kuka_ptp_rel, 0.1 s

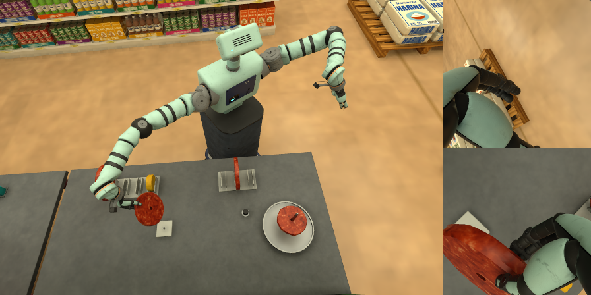R joints 47 105 -62 41 -89 110 -143, 321 -717 1048, 39 62 -68, -36 -58 -73, 16, tips 13 24 105, 19 52 105, 6 52 106. L joints 105 87 -78 117 125 -123 74, 437 343 1137, -28 53 -80, -93 6 36, 75, tips 13 4 104, 20 -83 106, 5 -83 105. Torso joints 254. Base. Camera 822 -526 2051, -46 23 -86, 55 83 -6

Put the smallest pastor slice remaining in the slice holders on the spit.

R: PTP_REL {A1 1.93, A2 -1.66, A3 1.07, A4 -0.15, A5 -0.53, A6 1.44, A7 1.52}
R: GRIP(0.5)
